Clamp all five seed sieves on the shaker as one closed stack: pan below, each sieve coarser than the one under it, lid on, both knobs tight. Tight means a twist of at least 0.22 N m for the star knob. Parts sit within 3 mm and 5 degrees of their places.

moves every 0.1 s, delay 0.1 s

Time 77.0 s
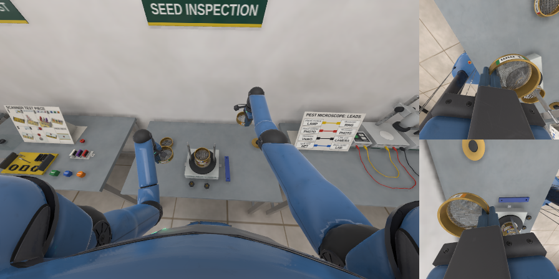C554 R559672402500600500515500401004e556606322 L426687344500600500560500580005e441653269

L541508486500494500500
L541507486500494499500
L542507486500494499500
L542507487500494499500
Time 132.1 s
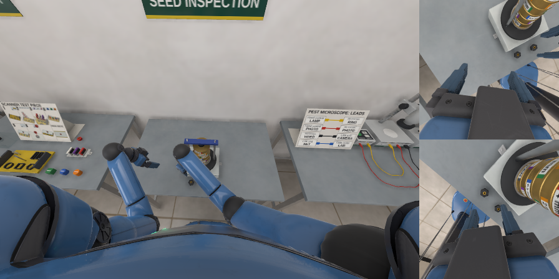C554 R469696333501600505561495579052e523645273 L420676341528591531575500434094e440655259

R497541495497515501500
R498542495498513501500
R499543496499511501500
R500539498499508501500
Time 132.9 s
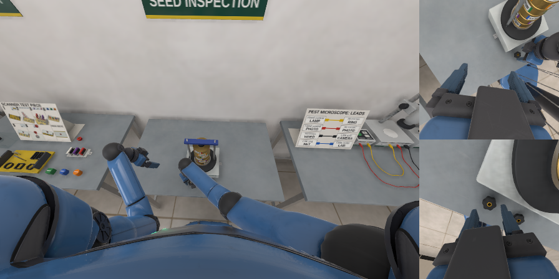C554 R468729330500600499582500557052e520642276 L420676341528591531575500434094e440655259

R500508500
R500503500
hold
hold
R500501500
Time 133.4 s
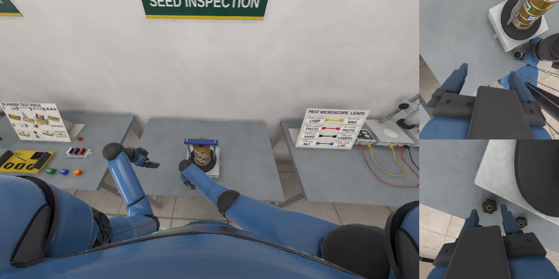C554 R468732330500600500583500556052e518640277 L420676341528591531575500434094e440655259

R500503500500500500503
R500505501
R500508501500500500496
R501511500
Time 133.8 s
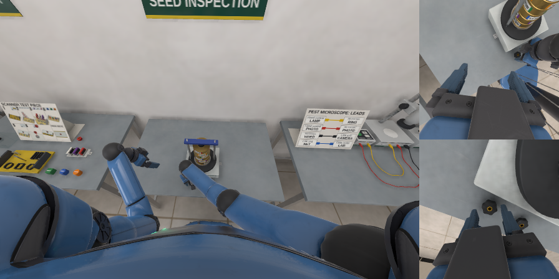C554 R467733330500600500583500556052e517640278 L420676341528591531575500434094e439655259

R500512500500500500492
R500511501
R500509501
R500506501e494493508
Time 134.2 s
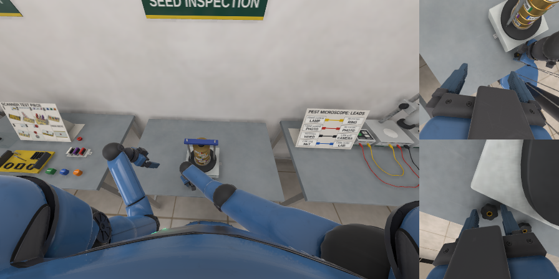C554 R468739330500600500583500556046e514636282 L420676341528591531575500434094e439655259

R500503500
hold
hold
hold
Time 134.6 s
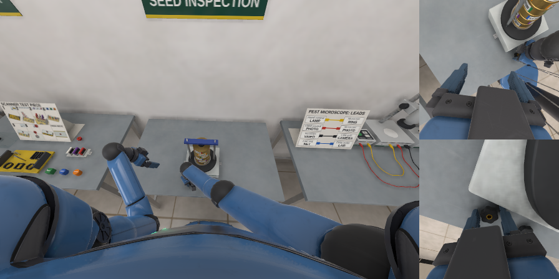C554 R468740330500600500583500556046e512633284 L420675341528591531575500434094e439655259

R500500500500500500460
R500500500500500500460
R500499501500500500460
R500499500500500500460
R500500500500500500490
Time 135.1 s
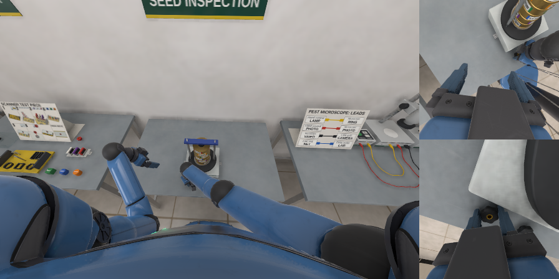C554 R468740331500600500583500556039e512633284 L420675341528591531575499434094e439655259

R500500499500500500490
R500499500500500500490
hold
hold
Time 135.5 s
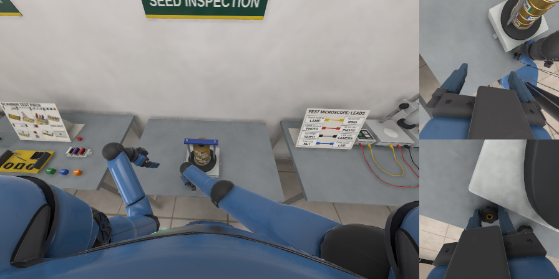C554 R468740331500600500583500556039e512633284 L420675341528591531575500434094e439655259

R500500500
hold
hold
R500494500500499500500
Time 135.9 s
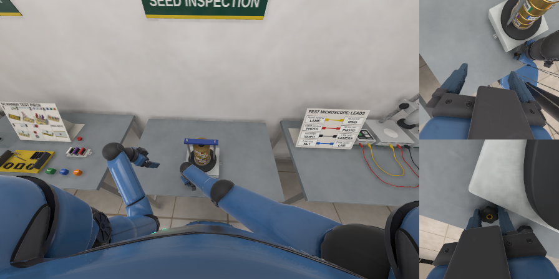C554 R468740331500600500583500556039e512633285 L420675341528591531575500434094e439655259

R500487500500496500500
R500476499500492500500
R499466499500489500500
R499464500500485500500
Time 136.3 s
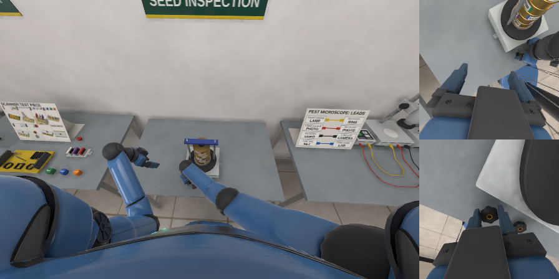C554 R467730331500600500576500565039e519641277 L420675341528591531575499434094e439655259

R500467501500482500500
R500473502499481500500
R499477503499481499500
R500479503500481499500
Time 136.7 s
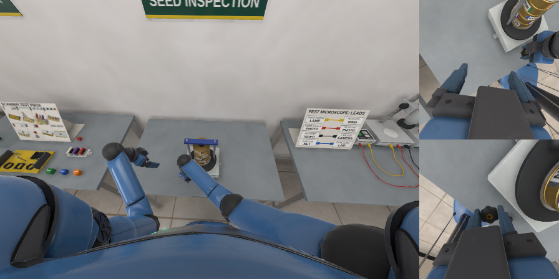C554 R467719331500600500558500582039e521643275 L420675341528591531575500434094e439655259

R500479503500481500500
R500479502500482500500
R499478503500482500500
R499478502500481500500
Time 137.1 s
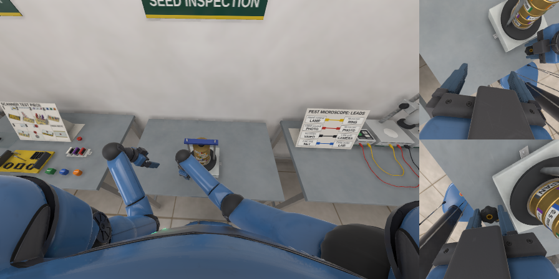C554 R467709332500600500532500595039e522643274 L420675341528591531575499434094e439655259

R499478502500481500500
R500479502500481500500
R501478502500482500500
R501478503500482500500
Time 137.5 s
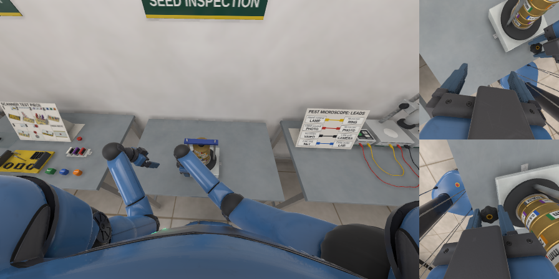C554 R467698333500600500500500600039e522643275 L420675341528591531575499434094e440655259

R500479505500481499500
R500479508501481499500
R499479512501482499500
R499480514501482499500
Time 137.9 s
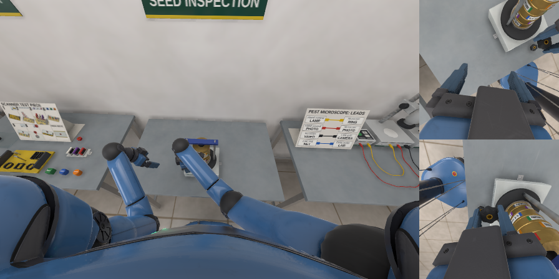C554 R467689337500600501471499596039e520641278 L420675341528591531575500434094e439655259

R499480514502481499500
R499480515502481500500
R499480514502482499500
R499480514502482499500
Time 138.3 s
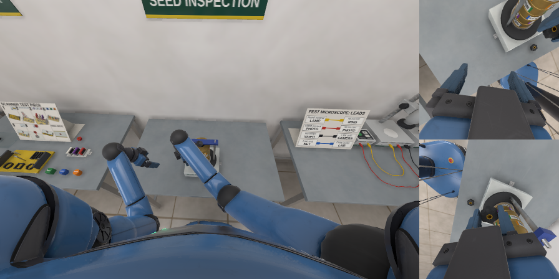C554 R467681343501600504448497585039e518638281 L420675341528591531575499434094e439655259

R500480513501481499500
R500481513501481499500
R500482513502482499500
R501483514501482500500
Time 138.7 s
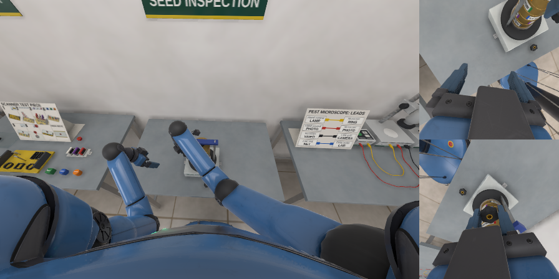C554 R466672349501600506425497566039e516635286 L420675341528591531575500434094e439655259

R500484515500481500500
R500486515499481499500
R500488514499482499500
R499489513499482499500
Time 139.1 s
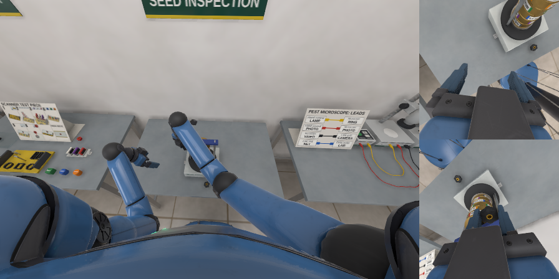C554 R467666355500600505409498542039e514630291 L420675341528591531575500434094e439655259

R499488513499481499500
R500487513499481499500
R500489513499482500500
R500492513499482500500
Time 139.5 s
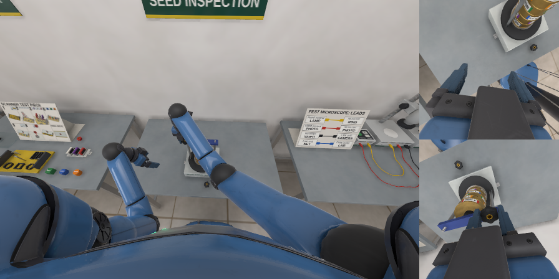C554 R466661362500600503401500511039e512623298 L420675341528591531575500434094e440655259

R500495513499482500500
R500499513499483500500
R500503511498484500500
R499505508499487500500
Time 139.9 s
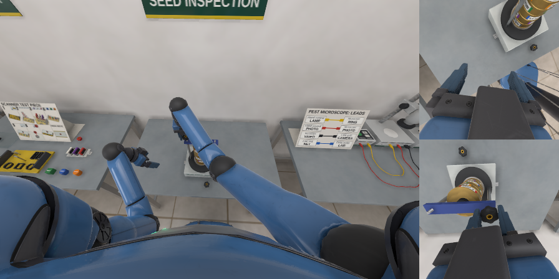C554 R466660367500600501401500487039e511618301 L420675341528591531575500434094e439655259

R500506505500490500500
R500505502500494500500
R500503500500496500500
hold
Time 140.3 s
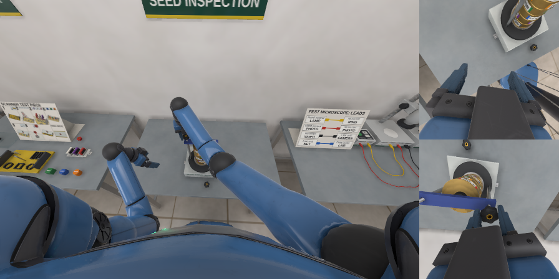C554 R466662369500600500404500473039e511615304 L420675341528591531575500434094e439655259

hold
R500500500
hold
hold
R500500500
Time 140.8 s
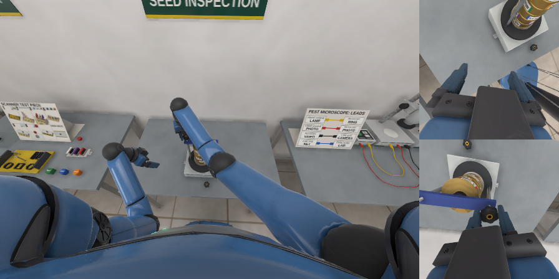C554 R466663369500600500404500473039e511615303 L420675341528591531575499434094e439655259

R501501501
R501502501
R500502500
R500503500
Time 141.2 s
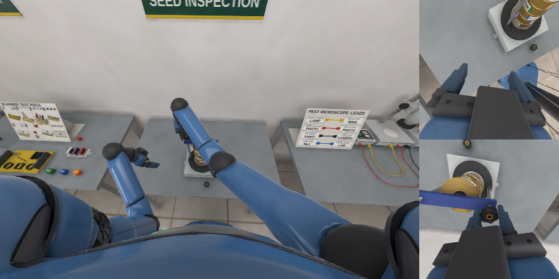C554 R466663370500600500404500473039e511615304 L420675341528591531575500434094e439655259

R500503500
R500502500
R500502500
hold
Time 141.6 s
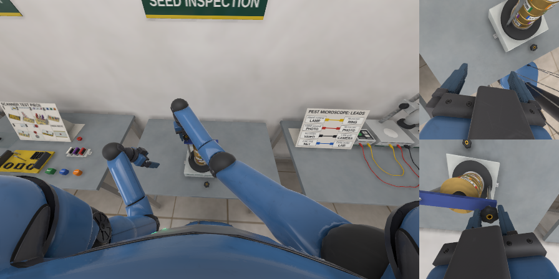C554 R466664370500600500404500473039e511615304 L420675341528591531575500434094e439655259

hold
R500502500499508500500
R500502500499515500500
R500502500500518500500
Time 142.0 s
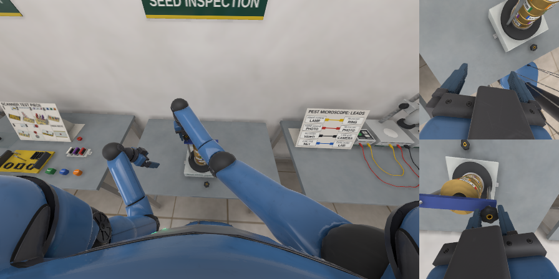C554 R466664370500600500402500481039e511615304 L420675341528591531575500434094e439655259

R501502500500519500500
R501502500500519500500
R500502500500518500500
R500502500500518499500
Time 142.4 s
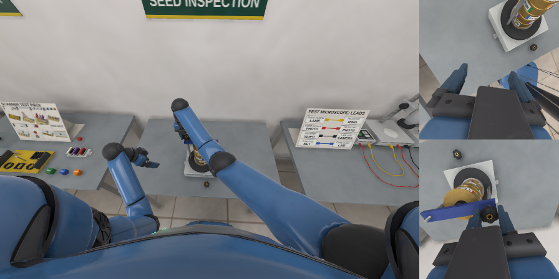C554 R466664370499600500400499509039e511615304 L420675341528591531575500434094e439655259

R500502500500518500500
R500503500500519500500
R500503500500521500500
R500503500500530500500
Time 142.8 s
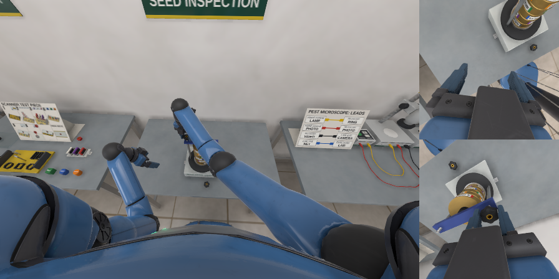C554 R466664370500600500408500540039e511615304 L420675341528591531575500434094e439655259

R500503500500540500500
R500503500499545500500
R500503500499546500500
R500503499500546500500
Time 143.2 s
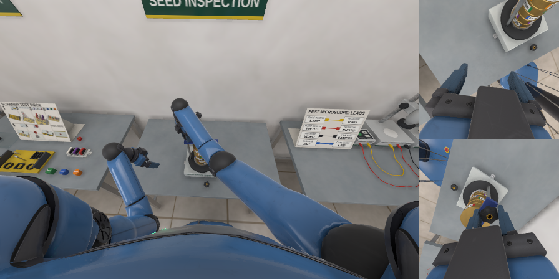C554 R466664370500600500444500583039e511615304 L420675341528591531575500434094e439655259

R499503499500546500500
R499503499500546500500
R500503499500546500500
R500503500499546500500
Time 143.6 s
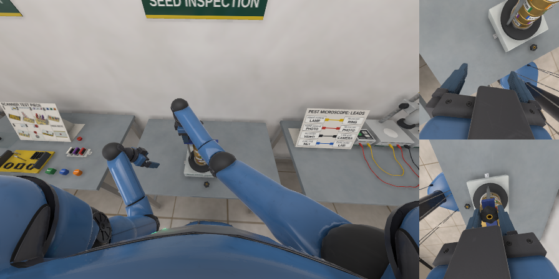C554 R466664370500600501510499599039e511615304 L420675341528591531575500434094e439655259

R500503500499546500500
R500503500500546500500
R500503500500546500500
R500503500500546500500
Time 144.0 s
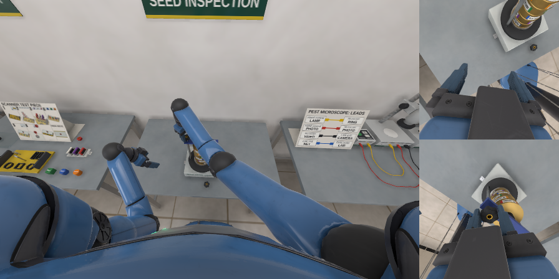C554 R466664370500600500577500563039e511615304 L420675341528591531575500434094e439655259

R500503500500543500500
R500502501500526500500
R500500500500509500500
hold
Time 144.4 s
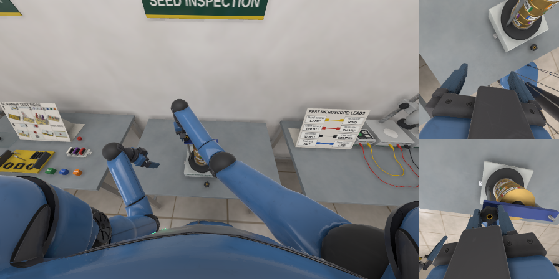C554 R466665370500600500596500527039e511615304 L420675341528591531575499434094e440655259

hold
R500500500500508500500
R500500500500519500500
R500500500500529500500
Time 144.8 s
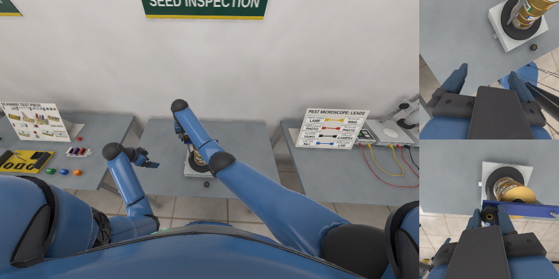C554 R466665370500600500598500518039e511615304 L420675341528591531575500434094e439655259

R500500500500536500500
R500500500500540500500
R500500500500541500500
R500500500500540500500
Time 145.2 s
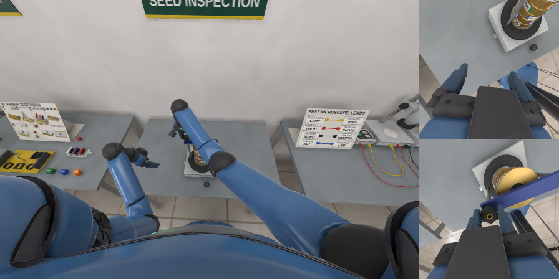C554 R466665370500600500593500463039e511615304 L420675341528591531575500434094e439655259

R500500500500540500500
R500500500500541500500
R500500500500541500500
R500500500500541500500
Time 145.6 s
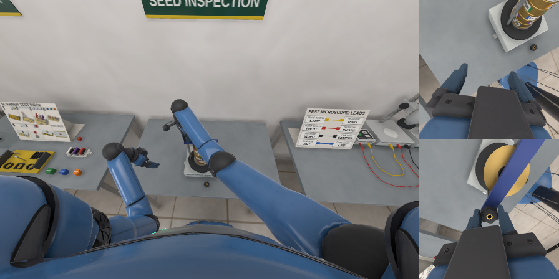C554 R466666370500600499546499411039e511615304 L420675341528591531575500434094e439655259

R500500500501541500500
R500500500501540500500
R500500501500540501500
R500501501500541501500
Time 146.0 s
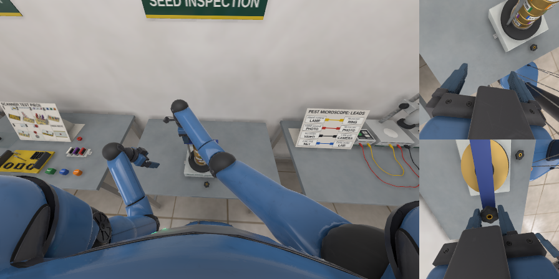C554 R466666370500600500494500400039e511615304 L420675341528591531575500434094e439655259

R500501501500540500500
R500501501500532500500
R500500501501522500500
R500500501501512500500
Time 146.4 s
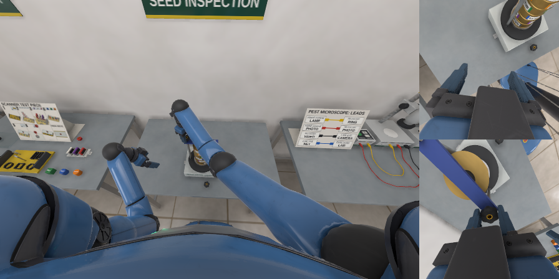C554 R466666370499600499444499417039e511615304 L420675341528591531575500434094e439655259

hold
hold
R500500501500500500515
hold
